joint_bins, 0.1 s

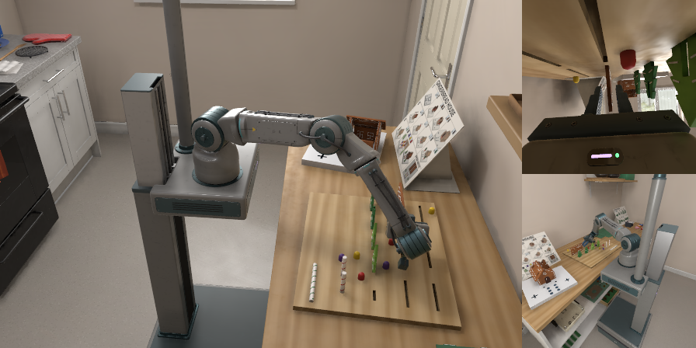R joints 19 74 -17 62 70 97 36, 645 -105 68, 5 90 -42, -100 6 0, 24. Torso joints 603. Base. Camera 359 -1272 984, -10 83 -55, 99 11 -1

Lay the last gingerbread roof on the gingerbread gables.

127 128 129 130 129 127 127 56 128 128 128 128
